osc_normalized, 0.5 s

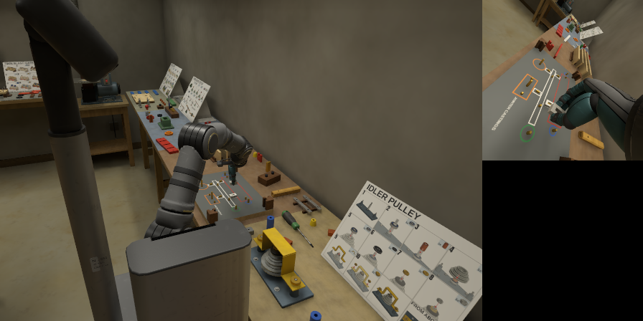R 464 -337 142, -1 1 -100, 97 -24 -1, 12, tips 12 24 104, 17 49 105, 3 50 105. Base. Camera -594 107 765, 83 -37 -42, -40 -91 2

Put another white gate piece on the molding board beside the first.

[0.316, 0.085, -0.252, 0.000, 0.000, 0.201, 1.00, 0.000, 0.000, 0.000, 0.002, -0.008, 0.000, -0.002, 0.006, 0.004, 0.000, 0.000, 0.000]
